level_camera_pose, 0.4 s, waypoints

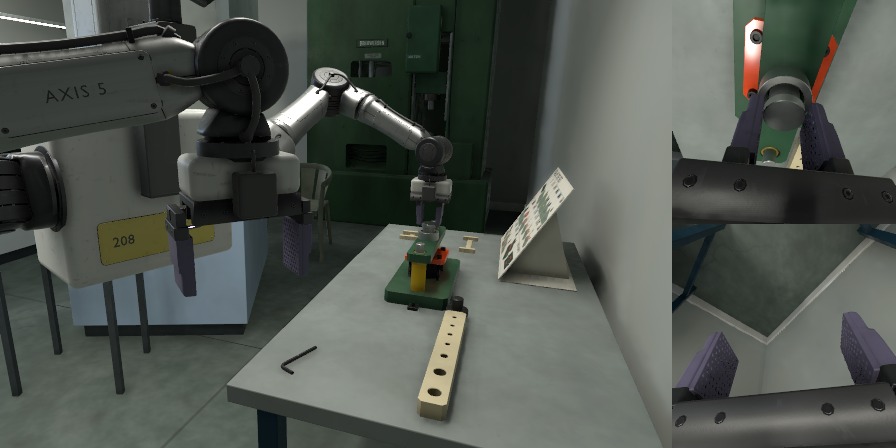R -83 150 405, 0 100 0, 87 0 49, 94. L 241 292 1149, 0 100 0, 94 0 -34, 35. Base. Camera 1288, 0 26 97, 100 -1 0
R479538351500600500587500549094 L560573537500600500594500466035 B500500500

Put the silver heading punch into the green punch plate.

R479537351 L560575537500600500594500465000
